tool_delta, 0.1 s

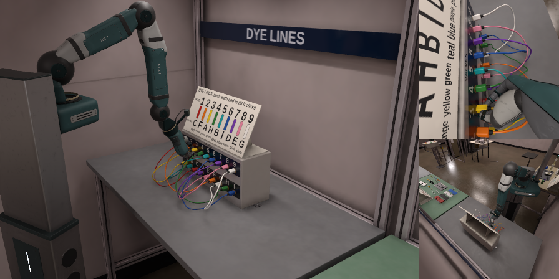R -82 590 1522, 42 52 74, 12 78 -62, 1, tips 15 34 123, 16 58 124, 6 44 72. Base. Camera 737, 0 34 94, 100 1 0

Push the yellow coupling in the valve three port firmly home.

R500500499500500500499t503526490i504477490m500500497 B500500500
